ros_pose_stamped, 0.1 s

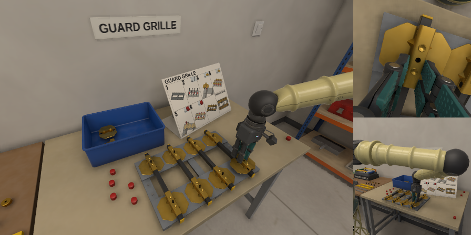R 299 -572 65, 7 8 -99, 61 79 10, 20. Base. Camera 374 -73 555, 30 -75 -58, -92 -38 1
pose: {position: {x: 0.2994, y: -0.5719, z: 0.0646}, orientation: {x: 0.323, y: 0.945, z: 0.047, w: 0.019}}
gripper: {position: 0.0201}
base: {forward: 0.0000, left: 0.0000, turn_left: 0.000}

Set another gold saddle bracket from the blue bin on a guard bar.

pose: {position: {x: 0.2993, y: -0.5723, z: 0.0619}, orientation: {x: 0.323, y: 0.945, z: 0.047, w: 0.019}}
gripper: {position: 0.0000}
base: {forward: -0.0001, left: 0.0000, turn_left: 0.000}
